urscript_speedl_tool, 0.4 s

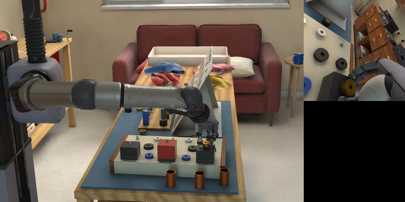R 152 605 1389, 0 100 0, 64 0 77, 34, tips 12 16 104, 20 63 105, 5 63 105, -9 34 56. Base. Camera 718, -1 31 95, 100 3 0

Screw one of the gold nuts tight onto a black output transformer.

speedl(in_tool([0.000, 0.001, -0.003, 0.00, 0.01, 0.02]), a=5)
rq_move(179)
set_thumb([0.000, 0.012, 0.000])
set_index([0.000, -0.013, 0.000])
set_middle([0.000, -0.013, 0.000])
set_ring([0.000, 0.000, 0.000])
set_base([0.000, 0.000, 0.000])
